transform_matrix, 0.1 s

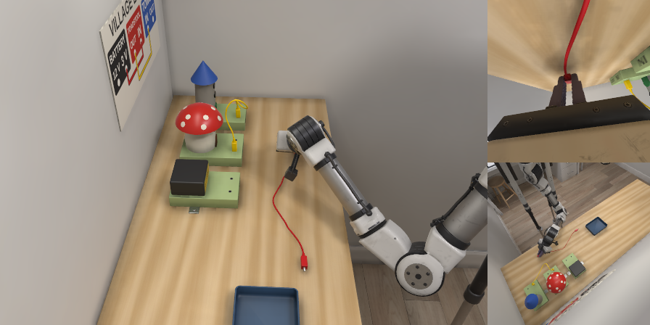R 677 -245 28, 10 -70 -70, 99 10 4, 12. Base. Camera 654 736 763, 13 -77 -63, -99 -16 0
matrix: -0.040 0.994 0.099 0.677 0.702 0.099 -0.705 -0.245 -0.711 0.041 -0.702 0.028; gripper: 0.012
base: 0.000 0.000 0.000

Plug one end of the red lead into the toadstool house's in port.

matrix: 0.077 0.992 0.097 0.678 0.765 0.004 -0.644 -0.245 -0.640 0.124 -0.759 0.050; gripper: 0.000
